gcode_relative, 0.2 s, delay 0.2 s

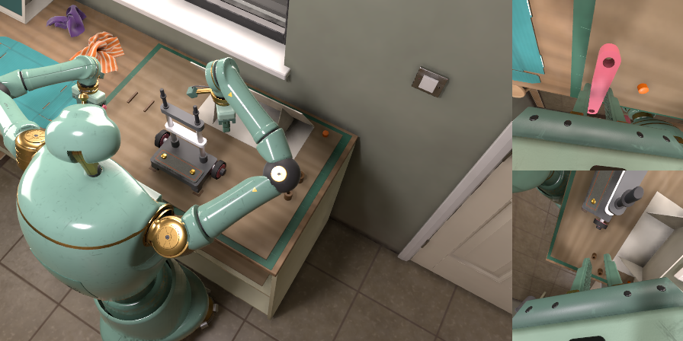R 441 -159 1144, -3 1 -100, 76 65 -1, 24. L 358 386 874, -34 -2 -94, 4 -100 0, 25. Base. Camera -167 -631 2248, 41 25 -88, 52 -85 0

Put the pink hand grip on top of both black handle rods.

T2 G91 G1 X23.4 Y-36.4 Z17.1 A0.4 B-1.1 C8.1 S0.0
